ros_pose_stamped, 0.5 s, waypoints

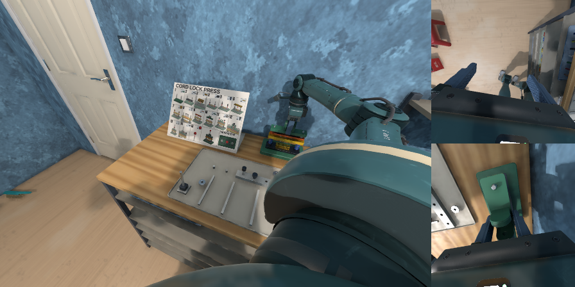R 323 -718 960, 0 0 -100, 43 -90 0, 40. L 365 300 1076, 17 3 -99, 17 -99 0, 110. Base. Head -42 38. Camera 94 -59 1356, 58 -53 -62, -67 -74 0
right_pose: {position: {x: 0.3228, y: -0.7175, z: 0.9598}, orientation: {x: 0.975, y: 0.223, z: -0.001, w: 0.001}}
right_gripper: {position: 0.0399}
left_pose: {position: {x: 0.3652, y: 0.2998, z: 1.0765}, orientation: {x: -0.993, y: -0.085, z: -0.086, w: 0.008}}
left_gripper: {position: 0.1095}
base: {forward: 0.0000, left: 0.0000, turn_left: 0.000}
head: {pan: -0.734, tilt: 0.666}

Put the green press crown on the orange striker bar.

right_pose: {position: {x: 0.3225, y: -0.7172, z: 0.9577}, orientation: {x: 0.975, y: 0.223, z: -0.001, w: 0.002}}
right_gripper: {position: 0.0539}
left_pose: {position: {x: 0.3648, y: 0.3006, z: 1.0764}, orientation: {x: -0.993, y: -0.085, z: -0.086, w: 0.008}}
head: {pan: -0.732, tilt: 0.666}
